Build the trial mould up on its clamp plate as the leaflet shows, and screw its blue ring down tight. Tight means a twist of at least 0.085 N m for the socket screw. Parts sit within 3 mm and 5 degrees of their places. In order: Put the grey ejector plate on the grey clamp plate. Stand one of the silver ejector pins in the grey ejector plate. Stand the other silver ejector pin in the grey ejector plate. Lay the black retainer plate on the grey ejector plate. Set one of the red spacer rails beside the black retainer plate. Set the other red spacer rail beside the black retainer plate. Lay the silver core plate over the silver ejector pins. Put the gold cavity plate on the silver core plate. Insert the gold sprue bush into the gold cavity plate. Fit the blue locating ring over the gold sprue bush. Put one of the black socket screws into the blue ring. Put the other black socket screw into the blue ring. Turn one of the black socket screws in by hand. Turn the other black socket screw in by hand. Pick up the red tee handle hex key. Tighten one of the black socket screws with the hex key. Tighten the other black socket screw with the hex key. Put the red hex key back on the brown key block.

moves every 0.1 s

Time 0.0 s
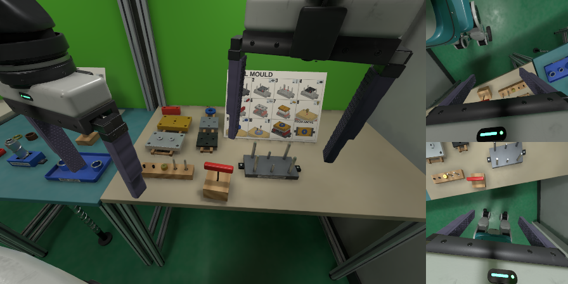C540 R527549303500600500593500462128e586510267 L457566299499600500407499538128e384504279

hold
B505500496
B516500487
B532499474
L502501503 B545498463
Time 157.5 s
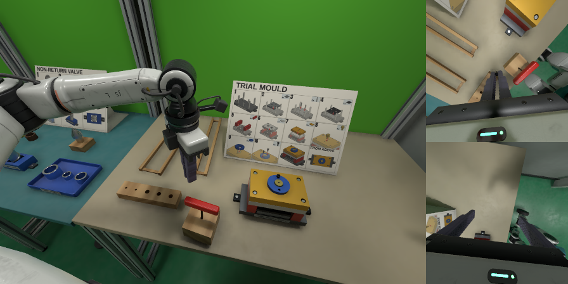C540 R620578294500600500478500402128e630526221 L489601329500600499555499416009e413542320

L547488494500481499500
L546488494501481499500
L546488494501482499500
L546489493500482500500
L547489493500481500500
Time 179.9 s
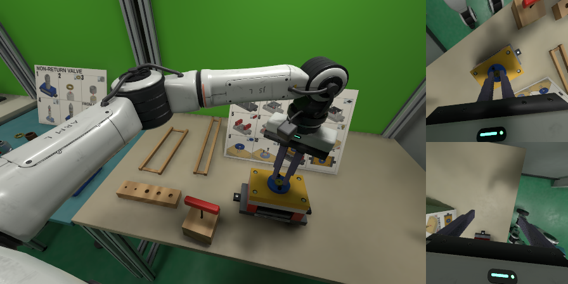C540 R620578294500600500478500402128e630526221 L548600326499600500413499550018e473539321

L503500515500442499500
L503501514500442500500
L503502508500442500500
L501503503500441500500
L500504501500441500500
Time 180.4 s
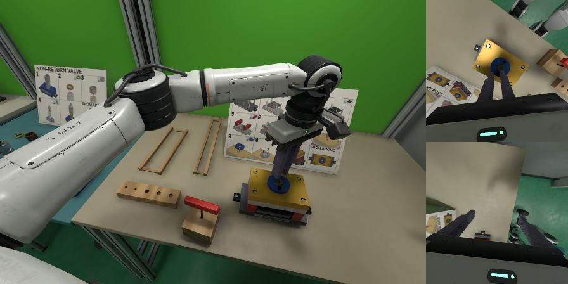C540 R620578294500600500478500402128e629526221 L549601331500600499417499445018e474539320

L500505500500442500500
L500504500501442500500
L500503500501442500500
L500501500500442500500
L500500500500441500500
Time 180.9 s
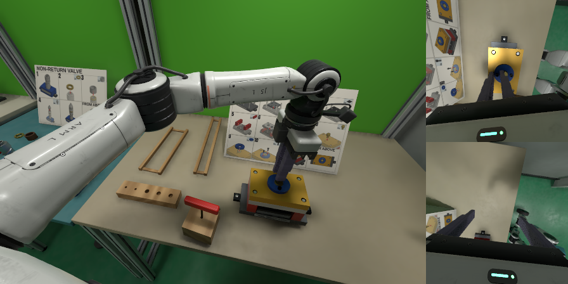C540 R620578294499600500478500402128e630526221 L549602331500600499511499401018e474539320

L500500500500441500500
L500500500500442500500
L499500500500442500500
L499500500500442500500
L500500500501441500500
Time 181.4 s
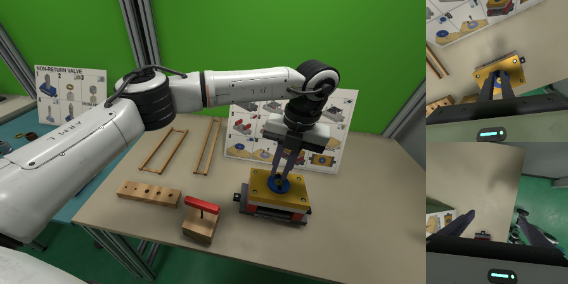C540 R620578294499600500478500402128e630526221 L548602331501600500594499465018e474539320

L501500500501441500500
L501500500500442500500
L500500500500442500500
L500500500500442500500
L500500499500444500482
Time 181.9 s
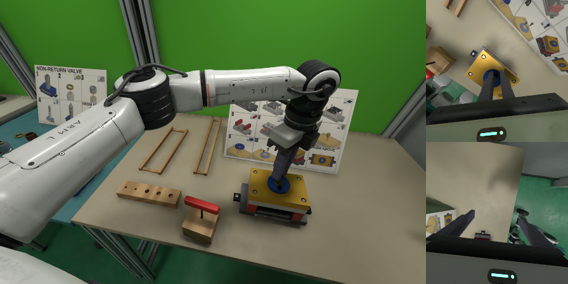C540 R620578294499600500478500402128e630526221 L548602330500600501574499567018e474538320

L500500500500455500500
L500500500500469500500
L500501500500489500500
L500501500500509500500
L500501500500532500500
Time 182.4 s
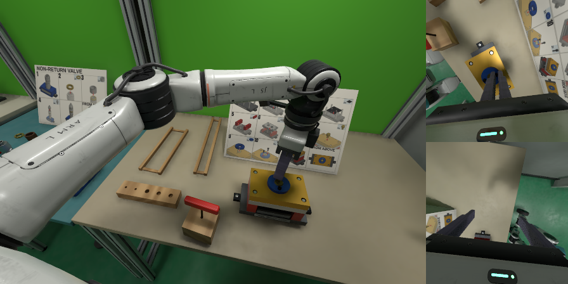C540 R620578294500600500478500402128e630526221 L548602330500600501556499583009e474538320

L500501500500549500500
L500501500500557500500
L500501501500559500500
L500501501500559500500
L500501501500559500500
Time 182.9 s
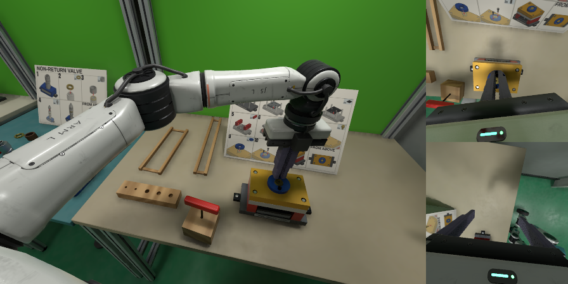C540 R620578294500600500478500402128e630526221 L548602331501600500600499490009e474539320

L500500501500559500500
L500500500500559500500
L500500500500558500500
L500500500500558500500
L500500500500559500500
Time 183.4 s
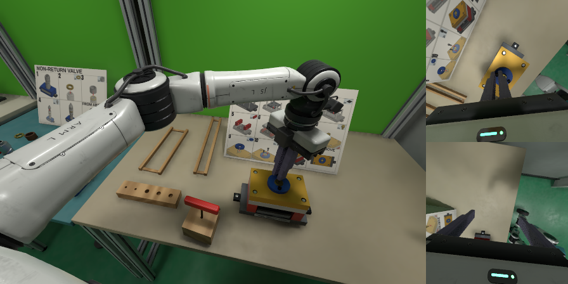C540 R620578294499600500478500402128e629526221 L548602331500600500536500407009e474539320

L500500501500559500500
L500500501500559500500
L500500500500559500500
L500500500500559500500
L500500500500559500500
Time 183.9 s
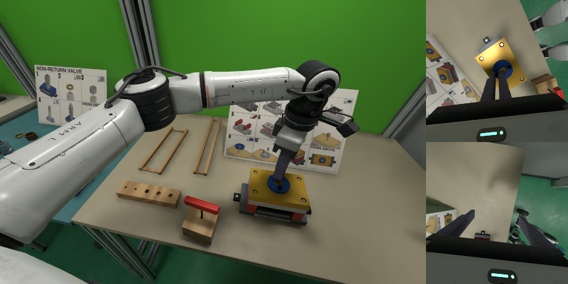C540 R620578294499600500478500402128e629526221 L549602331500600499432499427009e474539320

L500500500500559500500
L500500500500559500500
L500500500500559500500
L500500500500559500500
L499500500500559500500
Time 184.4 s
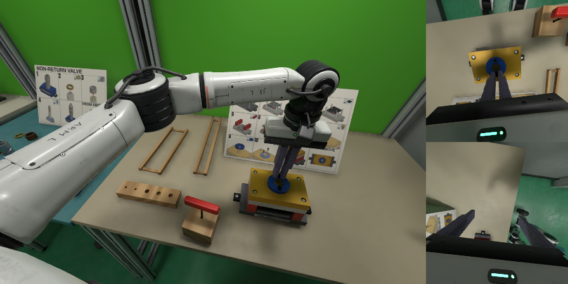C540 R620578294499600500478500402128e629526221 L549603330500600500404500529009e474540320

L499500500500558500500
L499500500500558500500
L499500500500557501500
L499500500500546501500
L499499500500531500500
